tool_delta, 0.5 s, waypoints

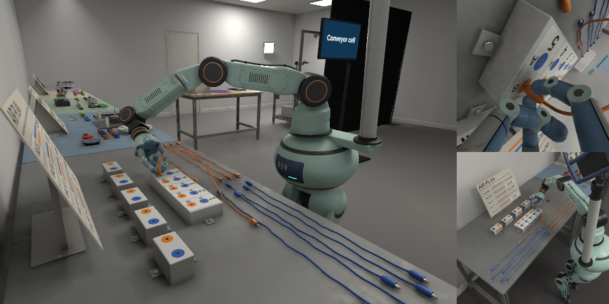R -230 333 855, 51 57 -64, 36 -82 -45, 18, tips 0 28 102, 12 0 142, -11 1 142. Base. Camera 390, 0 30 95, 100 -1 0

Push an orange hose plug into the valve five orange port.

R500500501500500500515t500500499i509508501m491508501 B500500500
